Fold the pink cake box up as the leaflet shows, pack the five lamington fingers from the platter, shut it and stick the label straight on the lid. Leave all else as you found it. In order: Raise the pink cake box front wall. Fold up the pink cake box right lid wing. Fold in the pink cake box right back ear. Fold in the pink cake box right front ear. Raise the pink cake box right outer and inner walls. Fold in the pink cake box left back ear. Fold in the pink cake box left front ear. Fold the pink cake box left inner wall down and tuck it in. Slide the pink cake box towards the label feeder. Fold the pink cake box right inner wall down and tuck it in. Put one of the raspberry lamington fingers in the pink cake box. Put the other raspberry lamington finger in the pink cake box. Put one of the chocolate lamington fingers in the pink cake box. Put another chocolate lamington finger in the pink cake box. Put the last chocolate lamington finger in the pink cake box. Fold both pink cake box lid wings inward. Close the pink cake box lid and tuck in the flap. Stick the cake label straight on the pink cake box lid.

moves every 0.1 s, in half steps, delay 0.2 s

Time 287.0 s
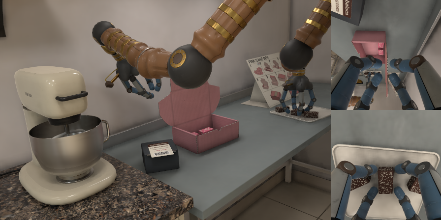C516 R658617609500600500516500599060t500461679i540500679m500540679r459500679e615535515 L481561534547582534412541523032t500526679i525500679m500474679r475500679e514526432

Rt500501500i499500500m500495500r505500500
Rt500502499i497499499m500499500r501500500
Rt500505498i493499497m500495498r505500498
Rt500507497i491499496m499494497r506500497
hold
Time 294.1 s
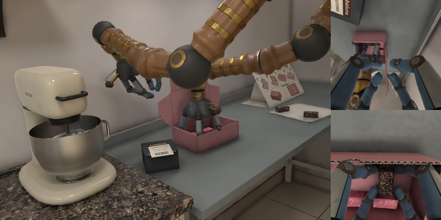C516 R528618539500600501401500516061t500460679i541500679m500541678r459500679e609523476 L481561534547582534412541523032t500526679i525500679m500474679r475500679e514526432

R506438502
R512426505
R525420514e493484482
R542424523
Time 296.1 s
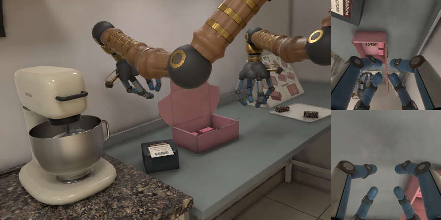C516 R595591571499600500400499493062t500459679i541500679m500541678r458500679e617525468 L481561534547582534412541523032t500526679i525500679m500474679r475500679e514526432

R596510526502490498500e493506520
R596512524500492498500t500499500i501500500r499500500e494508526
R594510524500492500500m500501500
R594508526500490500500
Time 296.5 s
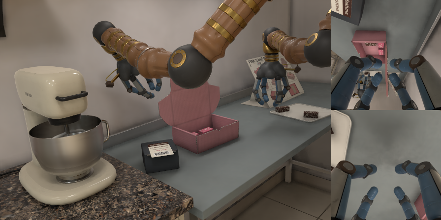C516 R616593577500600500401500486063t500459679i541500679m500542679r458500679e617527472 L481560534546582534412541523032t500526679i525500679m500474679r475500679e514526432

R594512528500490498500
R594514530500490498500
R592514528500490500500
R592516528500490500500
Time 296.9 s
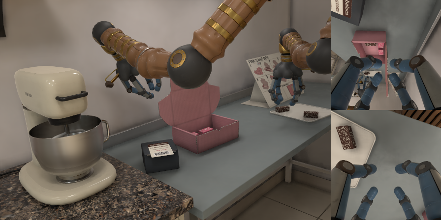C516 R636595583500600501402500478065t500458679i542500679m500542679r458500679e622534479 L481560534547582534412541523032t500526679i525500679m500474679r475500679e514526432

R590522528500492500500
R588530530500492500500e519520547
R578536527500492500500e503510546
R564540522
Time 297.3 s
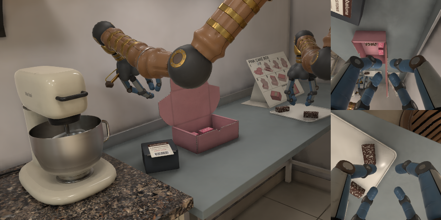C516 R656600589500600500404500471065t500458679i542500679m500542679r458500679e630541488 L481561534546582534412541523032t500526679i525500679m500474679r475500679e514526432

R545538517502498498500
R529534510
R514520503
hold
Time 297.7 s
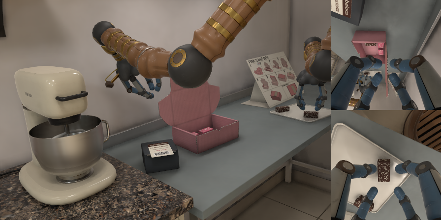C516 R668608594500600500405500468065t500458679i542500679m500542679r458500679e633544496 L481561534547582534412541523032t500526679i525500679m500474679r475500679e514526432

hold
hold
hold
hold
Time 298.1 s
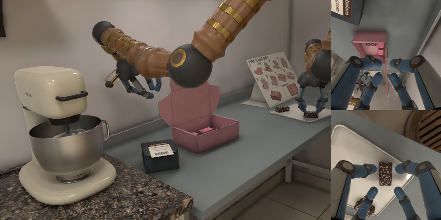C516 R668610594500600501405501468065t500458679i542500679m500542679r458500679e634544496 L481561534547582534412541523032t500526679i525500679m500474679r475500679e514526432

R502502502
hold
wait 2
R504508500
R506516500
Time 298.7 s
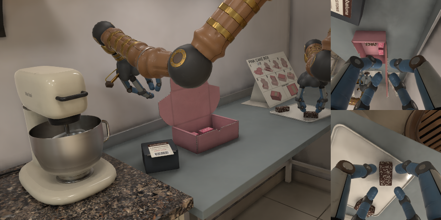C516 R668610595501600501405501468065t500458679i542500679m500542679r458500679e634544496 L481561534547582534412541523032t500526679i525500679m500474679r475500679e514526432

R506522500
R504526500
R502520500
R502510500
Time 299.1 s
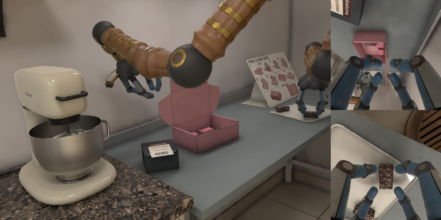C516 R669614595501600500405501468065t500458679i542500679m500542679r458500679e634544496 L481561534547582534412541523032t500526679i525500679m500474679r475500679e514526432

hold
hold
R504500500t500504500i496500500m500497500r503500500
Rt500506500i494500500m500495500r505500500
Rr505500500
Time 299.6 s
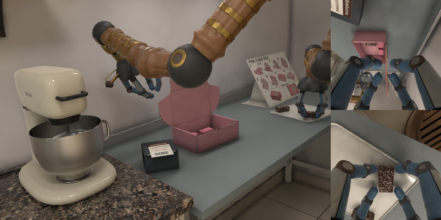C516 R669616595501600501405501468065t500458679i542500679m500542679r458500679e634544496 L481561534547582534412541523032t500526679i525500679m500474679r475500679e514526432

R502500500t500506500i494500500m500495500r505500500
Rt500506500i494500500m500495500r505500500
Rt500501500i499500500m500495500r505500500
Rt500502499i497499499m500499499r502500499
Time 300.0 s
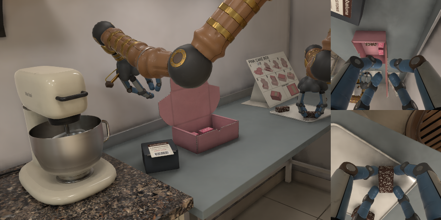C516 R669616595501600501405501468054t500464679i537500679m500538679r462500679e634544496 L481561534547582534412541523032t500526679i525500679m500474679r475500679e514526432

Rt500505497i492499496m499495497r506500497
Rt500507497i491499496m499494497
Rt500506498
Ri493497498r504502499
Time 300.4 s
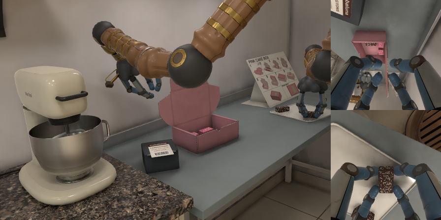C516 R669616595501600501405501468050t500466679i535501679m501535678r465499679e634544496 L481561534547582534412541523032t500526679i525500679m500474679r475500679e514526432

R502496500t500504499m499497499
R502482500i493495498
R502464498
R496450496
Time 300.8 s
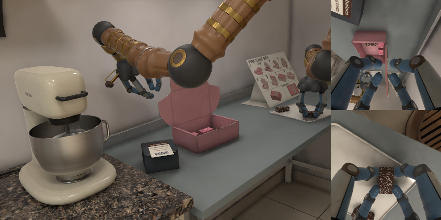C516 R669616595501600501405501468046t500467679i534502679m500533678r467500678e634544496 L481561534547582534412541523032t500526679i525500679m500474679r475500679e514526432

R484444493500502502500
R459446485498506502500
R436450476498510500500
R420458469500510500500
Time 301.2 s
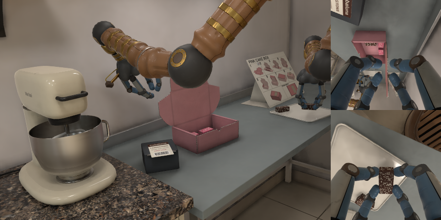C516 R666604594500600501405500469047t500467679i534502679m500533678r467500678e632543496 L481561534547582534412541523032t500526679i525500679m500474679r475500679e514526432

R412466466500510500500
R414476467498510500500
R418484473498510500500
R420488477500512500500i493495497m500499500r502501499
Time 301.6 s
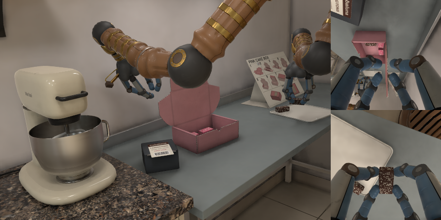C516 R647596587500600501403501477047t500467679i534502679m500533678r467500678e622536487 L481561534547582534412541523032t500526679i525500679m500474679r475500679e514526432

R416488477500512500500
R412488476498512502500
R412488474500512502500
R412488474500510500500
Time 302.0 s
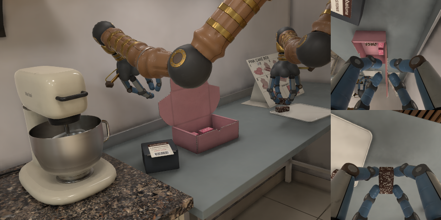C516 R628593581501600500401501486047t500467679i534502679m501533678r467500678e614528479 L481561534547582534412541523032t500526679i525500679m500474679r475500679e514526432

R412488478500510500500
R412490478500512502500
R412494476500512502500
R414494473500512500500
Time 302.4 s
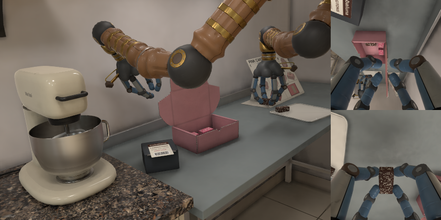C516 R608591576501600500400501494047t500467679i534502679m501533678r467500678e608520472 L481561534547582534412541523032t500526679i525500679m500474679r475500679e514526432

R414494473500512502500
R414494471500512502500e473462484
R412496474500512502500
R412498472500510500500
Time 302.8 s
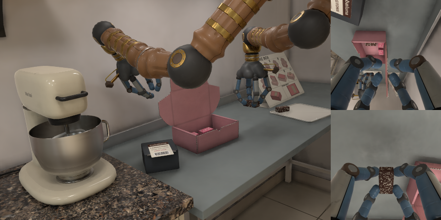C516 R588590570500600500400500504047t500467679i534502679m501533678r467500678e603512468 L481561534546582534412541523032t500526679i525500679m500474679r475500679e514526432

R416500469500508500500
R415500463502506502500e485470489
R413500457502504502500
R417500453500504502500
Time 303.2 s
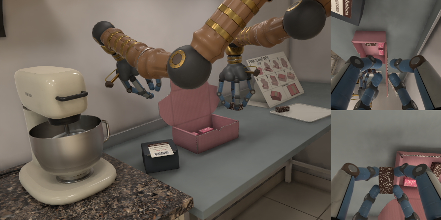C516 R569590564501600500401501512047t500467679i534502679m501533678r467500678e599505465 L481561534546582534412541523032t500526679i525500679m500474679r475500679e514526432

R425504453e490478495
R431508456500502502500
R437516462500504502500
R448540469t500505498r501501500
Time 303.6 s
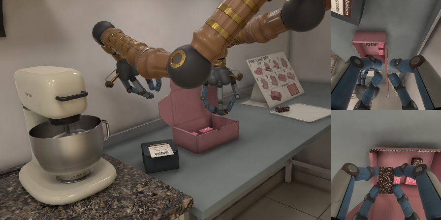C516 R550591553501600500401500514047t500467679i534502679m501533678r467500678e596499462 L481560534546582534412541523032t500526679i525500679m500474679r475500679e514526432

R459564479e496516524
R479576489
R498574496
R506562500
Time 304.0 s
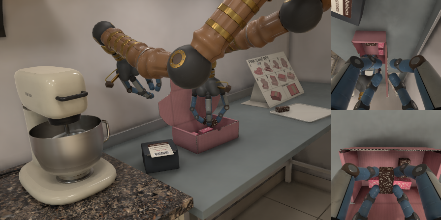C516 R539601547501600500401501516047t500467679i534502679m501533678r467500678e596500464 L481561534546582534412541523032t500526679i525500679m500474679r475500679e514526432

R506546500e503518520
R506528500
R504518498
R500512496
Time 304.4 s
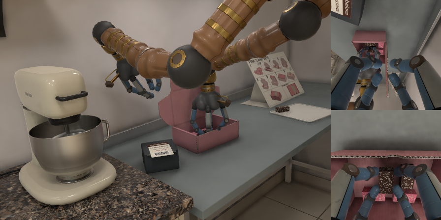C516 R539614547500600500401500516047t500467679i534502679m501533678r467500678e597505468 L481560534546582534412541523032t500526679i525500679m500474679r475500679e514526432

R494506492
R485502487
R479502483
R481502483
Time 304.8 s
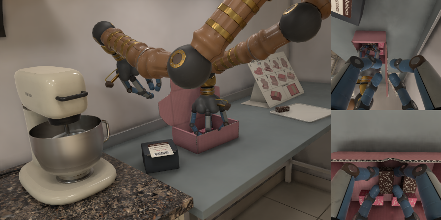C516 R538616546500600500401500516047t500467679i534502679m501533678r467500678e598507469 L481561534547582534412541523032t500526679i525500679m500474679r475500679e514526432

R487500487
R494500492
R498502498t500503499i495496499
R502502500500500500500t500501500i498499500m500499500r501500500
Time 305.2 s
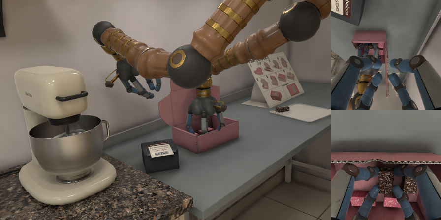C516 R533617543500600500401500516046t500467679i534502679m501533678r467500678e597506469 L481561534547582534412541523032t500526679i525500679m500474679r475500679e514526432

Rt500499500i501500500m500501500r499500500
Rt500499500i501500500m500502500r498500500
Rt500498500i502499500m500503500r497500500
Rt500498500i503499500m500504500r497500500
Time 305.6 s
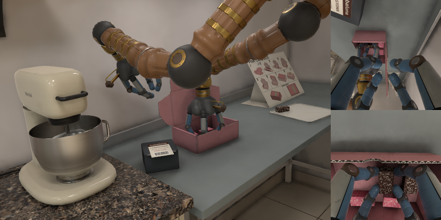C516 R533617543500600500401500516048t500466679i535503679m501533678r467500678e597506470 L481561534546582534412541523032t500526679i525500679m500474679r475500679e514526432

Rt500494499i506499499m500507500r494500500
Rt500493500i506499500m499508501
Rt500496500i503499500m499508501
Ri501499500m499503501
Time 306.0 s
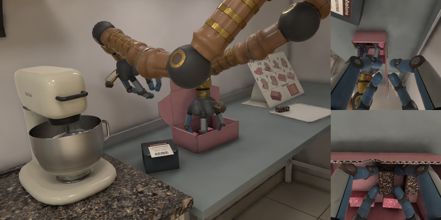C516 R533617543500600500401500516057t500462679i539502678m501538678r462500678e597506470 L481561534547582534412541523032t500526679i525500679m500474679r475500679e514526432

Ri500499500r499500501
hold
Rm500498500
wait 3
R504480500
